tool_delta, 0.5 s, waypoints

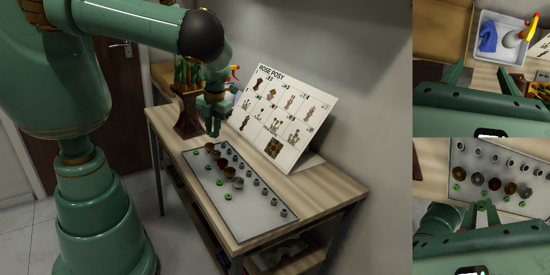R 27 451 746, -1 100 0, 80 1 -61, 21. L -118 232 1295, 34 93 16, 42 0 -91, 70. Base. Camera 1393, 1 53 84, 100 -1 0

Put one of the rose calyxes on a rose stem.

R593421344500500508479 L500500500 B500500500
